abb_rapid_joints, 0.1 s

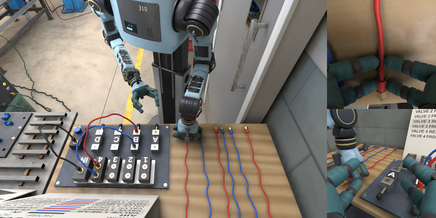R joints -23 24 -52 115 -29 6 114, 262 110 976, 52 85 -3, 85 -52 1, 60, tips 18 -38 131, 19 39 131, -19 39 131, -19 -38 131. L joints -30 -4 14 129 4 -99 100, 252 297 842, 0 0 -100, 41 -91 0, 6, tips 19 11 108, 19 -11 108, -19 -13 108, -19 13 108. Torso joints 806. Base. Camera 670 483 1591, -52 -38 -77, -53 84 -6
T_ROB_R: MoveAbsJ [-23.4,23.7,-51.8,115.1,-29.0,6.3,113.7], vmax, fine, tool0;
T_ROB_R: g_MoveTo 60.5;
T_ROB_R: Set_thumb [18.3,-38.1,130.9];
T_ROB_R: Set_index [18.6,38.5,131.1];
T_ROB_R: Set_middle [-18.6,38.7,131.2];
T_ROB_R: Set_ring [-18.6,-38.5,131.0];
T_ROB_L: MoveAbsJ [-30.1,-4.2,14.5,128.9,4.0,-98.7,100.3], vmax, fine, tool0;
T_ROB_L: g_MoveTo 5.7;
T_ROB_L: Set_thumb [18.6,10.6,108.4];
T_ROB_L: Set_index [18.6,-11.3,108.3];
T_ROB_L: Set_middle [-18.6,-12.6,108.2];
T_ROB_L: Set_ring [-18.6,13.1,108.3];
Set_torso [805.9];
Set_base [0.0,0.0,0.0];

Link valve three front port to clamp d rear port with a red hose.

T_ROB_R: MoveAbsJ [-23.2,23.7,-51.9,115.1,-29.0,6.1,113.7], vmax, fine, tool0;
T_ROB_R: g_MoveTo 60.3;
T_ROB_R: Set_thumb [18.3,-38.0,130.9];
T_ROB_R: Set_index [18.6,38.9,131.2];
T_ROB_R: Set_middle [-18.6,38.6,131.3];
T_ROB_R: Set_ring [-18.6,-38.6,131.2];
T_ROB_L: MoveAbsJ [-30.1,-4.2,14.5,128.2,4.0,-98.1,100.3], vmax, fine, tool0;
T_ROB_L: g_MoveTo 0.0;
T_ROB_L: Set_thumb [18.6,6.2,109.5];
T_ROB_L: Set_index [18.6,-6.9,109.4];
T_ROB_L: Set_middle [-18.6,-14.8,109.2];
T_ROB_L: Set_ring [-18.6,14.4,109.1];
